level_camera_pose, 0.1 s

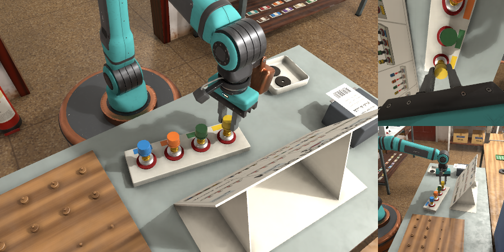R 93 580 506, 0 100 0, -70 0 72, 29. Camera 664, -1 76 65, 100 1 0
R523645376500600500430500572029

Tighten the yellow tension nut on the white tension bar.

R523645377500600500492500600000
